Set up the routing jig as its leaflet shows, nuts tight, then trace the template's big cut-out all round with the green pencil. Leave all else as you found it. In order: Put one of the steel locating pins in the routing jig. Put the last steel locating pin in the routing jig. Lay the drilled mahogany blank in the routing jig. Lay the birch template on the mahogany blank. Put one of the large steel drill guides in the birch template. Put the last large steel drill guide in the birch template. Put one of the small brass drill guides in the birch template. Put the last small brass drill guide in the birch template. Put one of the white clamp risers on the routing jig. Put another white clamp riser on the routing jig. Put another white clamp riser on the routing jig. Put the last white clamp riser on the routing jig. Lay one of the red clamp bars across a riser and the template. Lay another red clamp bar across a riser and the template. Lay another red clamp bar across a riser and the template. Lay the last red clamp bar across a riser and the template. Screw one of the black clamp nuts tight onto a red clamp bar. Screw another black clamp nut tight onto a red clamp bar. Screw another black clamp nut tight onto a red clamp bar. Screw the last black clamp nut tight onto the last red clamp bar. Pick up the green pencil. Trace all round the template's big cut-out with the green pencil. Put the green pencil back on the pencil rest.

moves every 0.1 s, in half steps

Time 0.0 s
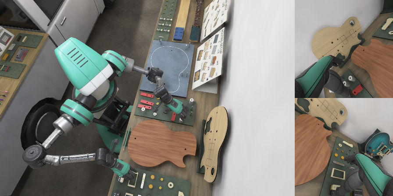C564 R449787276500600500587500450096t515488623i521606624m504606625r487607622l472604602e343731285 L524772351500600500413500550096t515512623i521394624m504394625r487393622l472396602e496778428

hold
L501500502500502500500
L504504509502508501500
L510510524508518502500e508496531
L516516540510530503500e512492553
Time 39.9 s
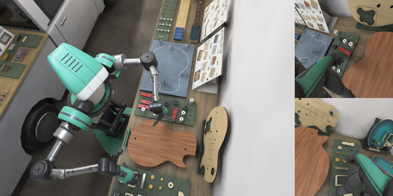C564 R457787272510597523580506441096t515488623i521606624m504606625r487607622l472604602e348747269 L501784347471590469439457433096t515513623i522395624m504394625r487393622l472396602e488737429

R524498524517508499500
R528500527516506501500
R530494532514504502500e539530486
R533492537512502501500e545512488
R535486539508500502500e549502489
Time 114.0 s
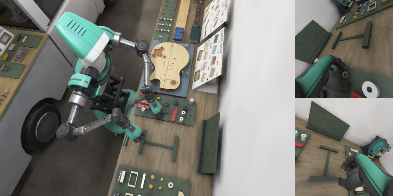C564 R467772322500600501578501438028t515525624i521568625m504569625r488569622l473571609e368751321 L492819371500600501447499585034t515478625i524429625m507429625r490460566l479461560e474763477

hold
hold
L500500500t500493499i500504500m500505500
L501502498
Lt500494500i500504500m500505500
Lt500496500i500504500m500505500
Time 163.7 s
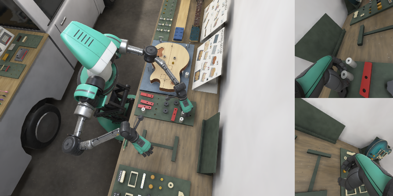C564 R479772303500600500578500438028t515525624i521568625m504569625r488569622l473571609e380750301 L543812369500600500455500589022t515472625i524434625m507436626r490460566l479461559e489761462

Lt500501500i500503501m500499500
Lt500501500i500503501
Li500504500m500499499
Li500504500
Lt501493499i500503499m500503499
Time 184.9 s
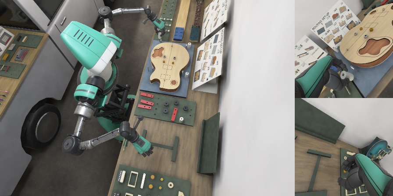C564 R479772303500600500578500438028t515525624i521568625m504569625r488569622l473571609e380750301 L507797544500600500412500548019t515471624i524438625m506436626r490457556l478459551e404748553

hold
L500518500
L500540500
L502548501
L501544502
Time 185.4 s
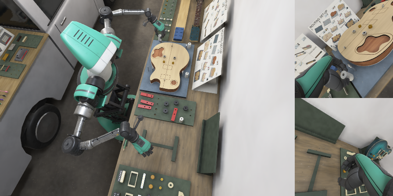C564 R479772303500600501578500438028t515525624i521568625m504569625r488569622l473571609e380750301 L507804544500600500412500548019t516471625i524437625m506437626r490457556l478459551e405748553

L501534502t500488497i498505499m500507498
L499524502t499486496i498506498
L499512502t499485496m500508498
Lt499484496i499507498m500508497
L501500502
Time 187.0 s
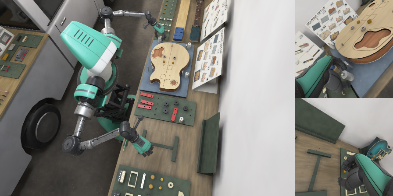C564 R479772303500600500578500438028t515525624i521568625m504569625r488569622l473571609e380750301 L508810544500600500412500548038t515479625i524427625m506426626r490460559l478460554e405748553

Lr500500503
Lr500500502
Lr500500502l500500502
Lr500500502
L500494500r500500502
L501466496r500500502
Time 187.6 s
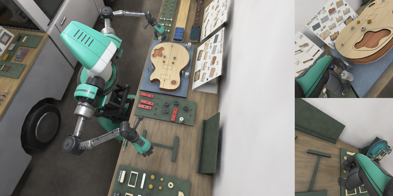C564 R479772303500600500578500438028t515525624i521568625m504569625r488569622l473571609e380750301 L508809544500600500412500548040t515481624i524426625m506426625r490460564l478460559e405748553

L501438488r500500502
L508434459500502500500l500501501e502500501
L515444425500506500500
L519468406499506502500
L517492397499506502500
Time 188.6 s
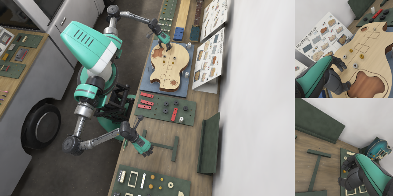C564 R479772303500600500578500438028t515525624i521568625m504569625r488569622l473571609e381750301 L515795500500600500417499555040t515481624i524426625m506426625r490460566l478461560e422747554

L516500392500506500500
L516500392501506498500
L517498390501506498500
L517498388498506499500
L519500391498506499500
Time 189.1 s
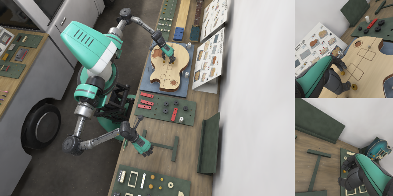C564 R479772303500600500578500438028t515525624i521568625m504569625r488569622l473571609e380750301 L520795470500600500420499560040t515481624i524426625m506426625r490460566l478461560e447753549

L516500392500506500500e590516453
L516498392501504498500
L516496394501504498500
L513498396500506500500
L516498394498506499500
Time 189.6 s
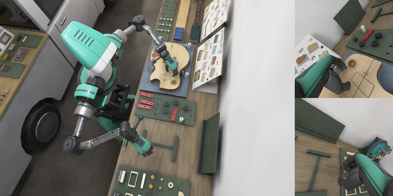C564 R479772303500600500578500438028t515525624i521568625m504569625r488569622l473571609e381750301 L525795440499600501423499564040t515481624i524426625m506426625r490460566l478461560e471757532

L518500393499506498500
L517498390499506498500e558504413
L515498390500506500500e552500407
L515500390501506498500e544498404
L514502392499506498500e536498404
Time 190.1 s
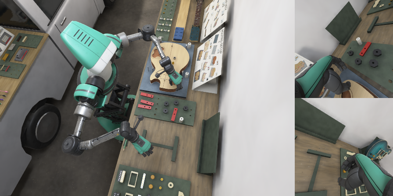C564 R479772303500600500578500438028t515525624i521568625m504569625r488569622l473571609e380750301 L530795410499600501427499568040t515481624i524426625m506426625r490460566l478461560e487758507

L516502392498506499500
L518500395498506499500
L517500397499506498500
L517500397499506498500
L518500395499506498500
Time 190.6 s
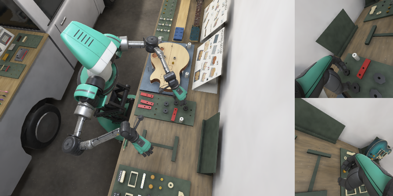C564 R479772303500600500578500438028t515525624i521568625m504569625r488569622l473571609e381750301 L534796381499600501431499572040t515481624i524426625m506426625r490460566l478461560e492758478

L518500395499504498500e486488388
L517512405499504498500e478490396
L516526423498504499500e474494411
L511538453e479502444
L508542479e488510476
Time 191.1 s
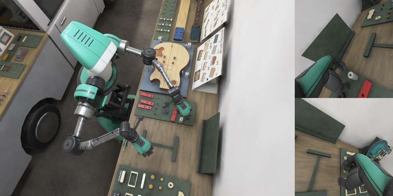C564 R479772302500600500578500438028t515525624i521568625m504569625r488569622l473571609e381750301 L538801358499600501434498575040t515481624i524426625m506426625r490460566l478461560e486756452

L506530495499500498500e497508495
hold
hold
hold
L500516500
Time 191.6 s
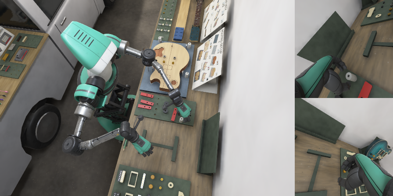C564 R479772303500600500578500438028t515525624i521568625m504569625r488569622l473571609e381750301 L539804357500600501434500575040t515481624i524426625m506426625r490460566l478461560e486757452

L500532500
L499536502
L500530500
L500516500
L498504499
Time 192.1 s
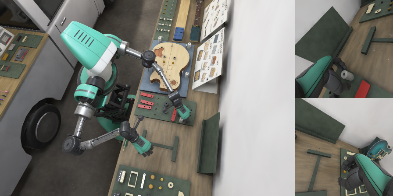C564 R480772303500600500578500438028t515525624i521568625m504569625r488569622l473571609e381750301 L539812357500600501434499575040t515481624i524426625m506426625r490460566l478461560e485761451

hold
hold
L502498501t500498500i500503500m500503500
L502500499t500496500i500505500m500505500
Lt500496500i500505500
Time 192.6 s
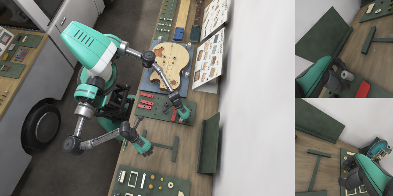C564 R479772303500600500578500438028t515525624i521568625m504569625r488569622l473571609e381750301 L539812357500600501434499575034t515479624i524429625m506429625r490460566l478461560e485761451

Lt500496500i500505500m500505500
Lt500497500i500505500m500505500
Lt500497500i500505500m500505500
Lt500497500i500505500m500505500
Lt500496500i500505500m500505500
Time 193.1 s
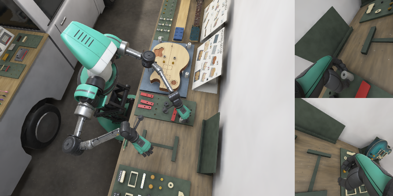C564 R479772303500600500578500438028t515525624i521568625m504569625r488569622l473571609e381750301 L539812357500600501434500575024t515475624i524436626m506436625r490460566l478461560e485761451

Lt500496500i500506500m500505500
Lt500501500i500501500m500505500
Lt500499500i500502499m500501500
Lt501492498i499504498m500502498r500500499l501499499
Lt501486497i499506498m500503498r500500497l501500497
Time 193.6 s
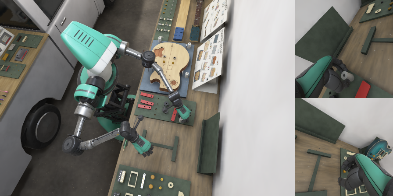C564 R479772303500600500578500438028t515525624i521568625m504569625r488569622l473571609e381750301 L539812357500600501434500575021t515475624i524439625m506439625r490460566l478461560e485761451

Lt501488497
Lr500500497l501500497
Lm500504498r500500497l501500497
Li499507498r500500497
Lr500500497l500500498
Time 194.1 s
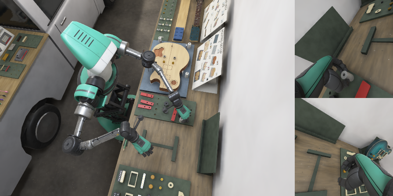C564 R479772303500600500578500438028t515525624i521568625m504569625r488569622l473571609e381750301 L539812357500600501434500575019t515473624i524439625m507439625r491460561l480461555e485761451

Lt501489497m499505498r500500497l500500498
Ll500500498
Lt501488497r500499498l500499498
hold
Li498507498r499499499l500499499
L500496500t501487497r499499499l500499499
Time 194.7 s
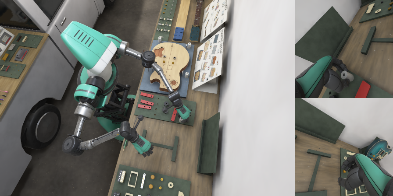C564 R479772303500600500578500438028t515525624i521568625m504569625r488569622l473571609e381750301 L539812357500600501434500575018t515472624i524439625m506439625r490459558l479460552e485761451

L500484500
L500466500i499508498r500499499l500499499
L500442500m500505498r500499499l500499499
L498420501500502500500e503458505
L491408516500506500500t501486496r500498499e512450524
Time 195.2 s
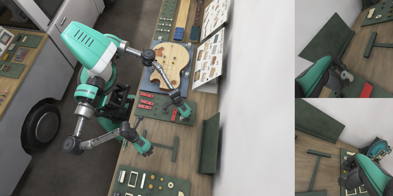C564 R480772303500600501578500438028t515525624i521568625m504569625r488569622l473571609e381750301 L539800357500600500434500575018t515472624i524439626m506439625r490458556l478458551e485755451

L482412534500510500500e519458549
L471438558500518500500e527478581
L463466579499526502500e526496603
L457488592499528502500
L452496594499530502500
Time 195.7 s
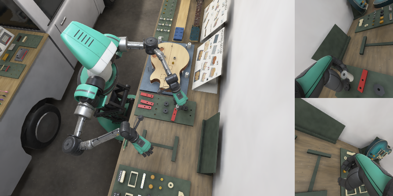C564 R480772303500600501578500438028t515525624i521568625m504569625r488569622l473571609e380750301 L531786373501600500449501586018t515472624i524439626m506439625r490457556l478458551e491750474

L452502594501530502500
L452500594501530502500
L451500596501530502500
L451502598501530502500e479510596
L452502594501530502500e472506590
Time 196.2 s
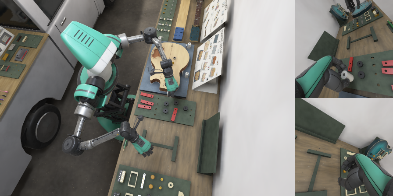C564 R479772303500600501578500438028t515525624i521568625m504569625r488569622l473571609e380750301 L517786399501600499474501597018t515472624i524439626m506439625r490457556l478458551e489755502

L453504593501530502500
L451504590501532502500
L449504589501532502500
L451502592501530502500
L450502596501530502500
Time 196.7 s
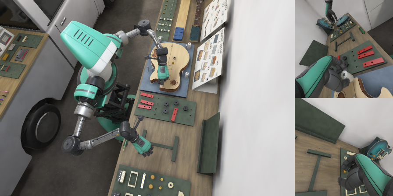C564 R479772303500600501578500438028t515525624i521568625m504569625r488569622l473571609e380750301 L505786421501600499500501600018t515472624i524439626m506439625r490457556l478458551e478757524

L450502596501530502500i498509497
L450500594501530502500
L450500594501530502500
L450500594501530502500
L451502596501530502500
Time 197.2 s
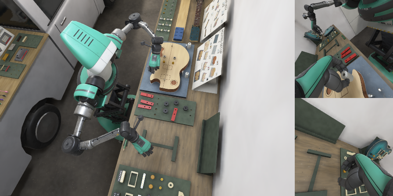C564 R479772303500600501578500438028t515525624i521568625m504569625r488569622l473571609e380750301 L492786447501600499527500596018t515472624i524439626m506439625r490457556l478458551e459756542

L452506594502530501500
L458514580502524501500
L469520558501518502500
L483526530501510502500
L495526509501504502500
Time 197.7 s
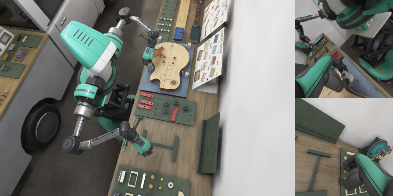C564 R479772303500600501578500438028t515525624i521568625m504569625r488569622l473571609e380750301 L481790467501600499548500588018t515472624i524439626m506439625r490457556l478458551e443751550

L500516500
hold
L500500500
hold
L500500500
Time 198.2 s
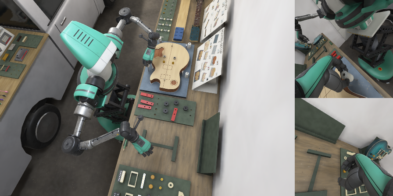C564 R479772303500600500578500438028t515525624i521568625m504569625r488569622l473571609e380750301 L481793467500600500548500588018t515472624i524439626m506439625r490457556l478458551e443751550

L501504498
L501506498
L501508498
L501508498
L500510500t500487497
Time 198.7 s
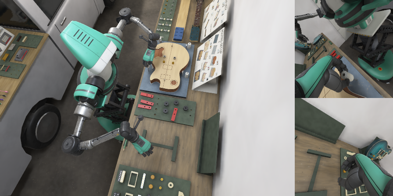C564 R479772303500600500578500438028t515525624i521568625m504569625r488569622l473571609e380750301 L481794466500600500548500588018t515472624i524439626m506439625r490457556l478458551e444752550

L500510500
L500510500
L502508501
L501504502
hold
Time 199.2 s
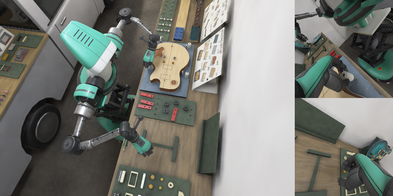C564 R479772303500600500578500438028t515525624i521568625m504569625r488569622l473571609e380750301 L481797466500600500548500588018t514472624i524439626m506439625r490457556l478458551e443752550

hold
L500520500
L500542500
L499548502
L499544502
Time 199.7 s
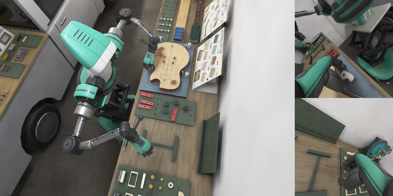C564 R479772303500600500578500438028t515525624i521568625m504569625r488569622l473571609e380750301 L481804466500600500548500588018t514472624i524439626m506439625r490457556l478458551e443753550

L499536502
L501524502
L499512502
hold
hold
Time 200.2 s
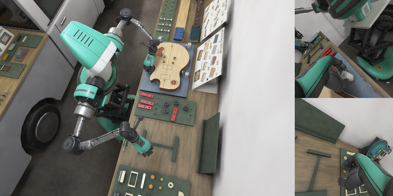C564 R479772303500600501578500438028t515525624i521568625m504569625r488569622l473571609e380750301 L481810467500600500548500588018t514472624i524439626m506439625r490457556l478458551e443753550

Lt502487496
Lt502490498i498507498m500504499
Lt501497499i499502499m500501499
Lt500501500i500499500m500499500
Lt500501500m500499500
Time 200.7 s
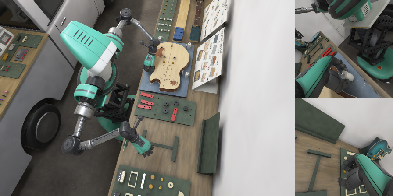C564 R479772303500600500578500438028t515525624i521568625m504569625r488569622l473571609e380750301 L481810467500600500548500588021t514473624i524437626m506437625r490457556l478458551e443753550

Lt500502500i500499500m500498500
Lt500503500i500498500m500498500
Lt500505500i500493500m500493500r500501501l500501501
Lt500508500i500488499m500490500r500501502
Lt501505500i500491499r500502506l501502505
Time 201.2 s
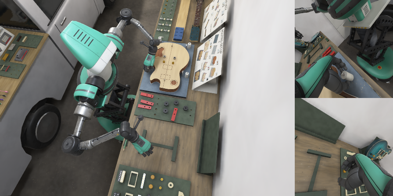C564 R479772303500600500578500438028t515525624i521568625m504569625r488569622l473571609e380750301 L481810467500600500548500588032t514478624i524431626m506431625r490457557l478459551e443753550

Li500495500r500501504l501501504
Lr500502507l501502504
Ll500501505
Lr500501505
Lr500500502
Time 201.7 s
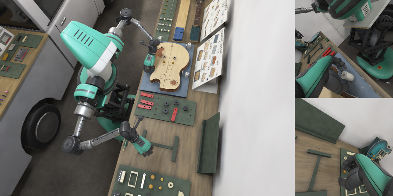C564 R479772303500600500578500438028t515525624i521568625m504569625r488569622l473571609e380750301 L481810467500600500548500588040t515481624i524425626m506426625r490460565l478461559e443753550

L501494498
L501472496
L501446490
L499436466500496500500
L501440440500492500500
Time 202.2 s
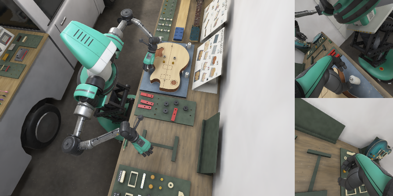C564 R479772303500600500578500438028t515525624i521568625m504569625r488569622l473571609e380750301 L481800463500600500547500588040t515481624i524426626m506426625r490460566l478461560e446753549

L501462417500490500500e565516471
L499486404500490500500
L497498401500488500500
L495500401498488499500
L495500401498488499500
